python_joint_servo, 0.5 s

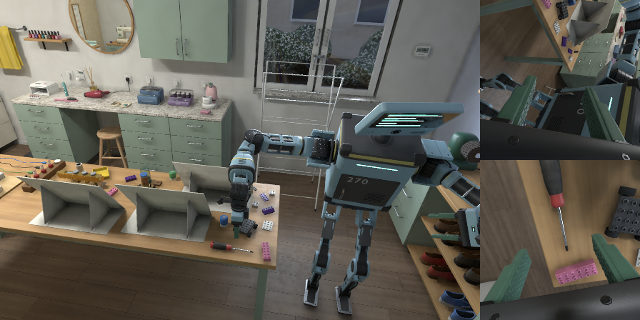R joints 147 76 -139 88 -81 76 -89, 446 -561 142, 0 0 -100, -99 -12 0, 74. L joints 103 36 -54 77 134 -96 9, 499 131 386, -37 -78 -50, -51 -28 81, 56. Torso joints 445. Base. Camera 1354 -360 1057, -84 -19 -52, -24 97 3
right.servo_j([2.574, 1.327, -2.427, 1.538, -1.418, 1.324, -1.561])
right.gripper.move(0.074)
left.servo_j([1.798, 0.627, -0.942, 1.347, 2.334, -1.679, 0.149])
left.gripper.move(0.056)
torso.move(0.445)
base.move(0.000, 0.000, 0.000)

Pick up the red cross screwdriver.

right.servo_j([2.373, 1.319, -2.336, 1.440, -1.415, 1.228, -1.607])
right.gripper.move(0.063)
left.servo_j([1.800, 0.624, -0.932, 1.348, 2.330, -1.682, 0.156])
torso.move(0.444)
